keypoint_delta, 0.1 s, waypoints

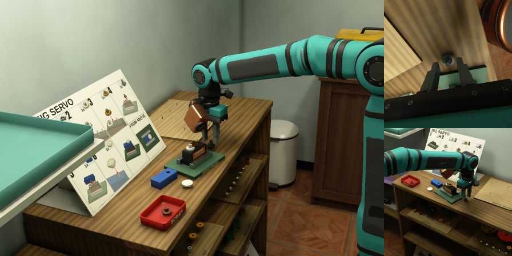R 33 650 1320, 0 100 0, 79 0 -61, 34. Camera 688, -2 42 91, 100 4 0

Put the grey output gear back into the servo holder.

R501508500500500499500500499
